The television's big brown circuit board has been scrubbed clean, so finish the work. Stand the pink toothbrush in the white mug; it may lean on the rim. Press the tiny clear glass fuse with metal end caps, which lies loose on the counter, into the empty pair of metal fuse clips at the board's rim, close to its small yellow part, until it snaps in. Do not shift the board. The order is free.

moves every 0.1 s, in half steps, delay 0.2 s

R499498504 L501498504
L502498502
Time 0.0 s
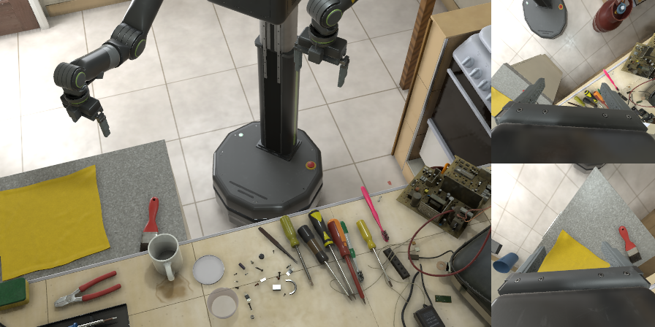C556 R368827509500600500587500450110e394799573 L534769500500600500587500450110e590685539

L504498491498496502500
L510498476493490505500
L516498456490484506500
L524500438490476510500
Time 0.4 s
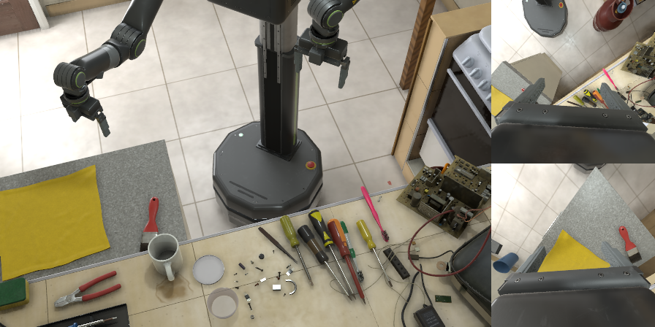C556 R367827509500600500587500450110e394799573 L535768497498600498589500453110e593687538

L533504427489470512500
L541512419487464511500
L548520414489458512500
L553528418492454510500
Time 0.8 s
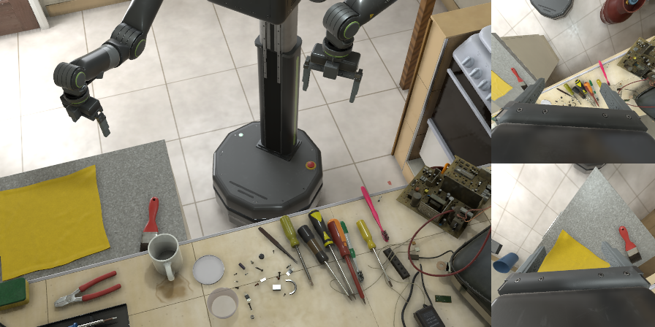C556 R368827509500600500587500450110e394799573 L542770480492599489596505474110e603704532

L557536427492452510500e528590477
L559544439494454509500e530610476
L556550451498456508500
L551548464501462504500
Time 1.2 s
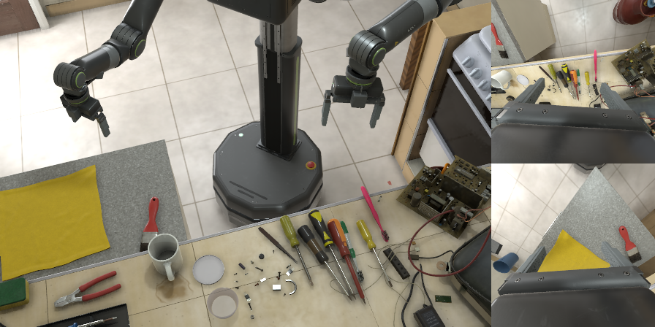C556 R368827509500600500587500450110e394799573 L553778462489597481599513509110e610724526

L538540478502470502500
L523526491500480502500
L512512501
L505500505498498500500
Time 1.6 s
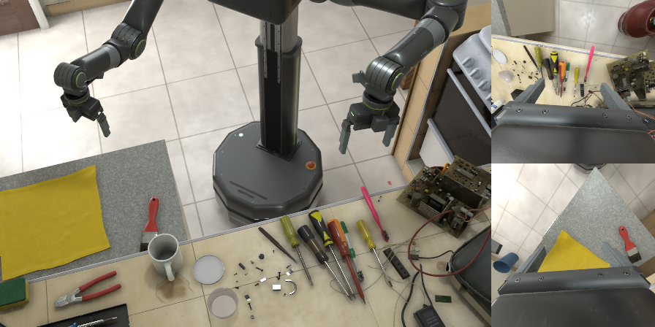C556 R368827509500600500587500450110e394799573 L561788454490597480593516532110e612736525

hold
hold
hold
hold
